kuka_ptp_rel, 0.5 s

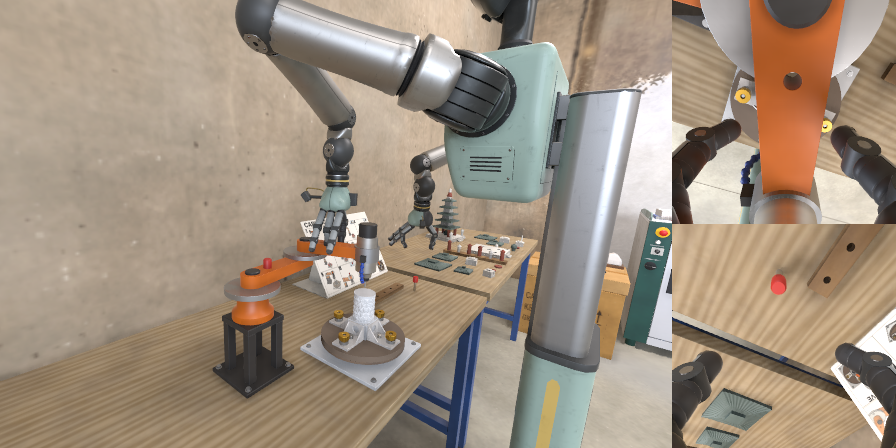R joints 90 62 -116 128 -74 -25 120, 384 -334 190, 10 -15 -98, 83 56 0, 80, tips 0 -54 145, 23 102 129, 0 44 146, -23 103 129. L joints 115 37 -124 133 -64 3 -71, 384 172 289, -1 0 -100, 31 -95 0, 63, tips 0 43 145, 23 -93 137, 0 -38 147, -23 -95 135. Torso joints 882. Base. Camera -125 801 496, 62 -76 -19, -77 -63 4

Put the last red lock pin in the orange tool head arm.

R: PTP_REL {A1 -6.24, A2 -3.32, A3 -4.48, A4 -4.20, A5 8.20, A6 -9.55, A7 -6.10}
R: GRIP(52.1)
R: SET_thumb({thumb_x 0.0, thumb_y 11.6, thumb_z 0.4})
R: SET_middle({middle_x 0.0, middle_y -10.0, middle_z 0.0})
L: PTP_REL {A1 6.23, A2 9.76, A3 -0.56, A4 2.00, A5 -4.41, A6 4.81, A7 -7.40}
L: GRIP(72.9)
L: SET_thumb({thumb_x 0.0, thumb_y -0.9, thumb_z 0.1})
L: SET_index({index_x 0.0, index_y -4.3, index_z -4.1})
L: SET_middle({middle_x 0.0, middle_y -1.3, middle_z 0.0})
L: SET_ring({ring_x 0.0, ring_y -2.7, ring_z -2.9})
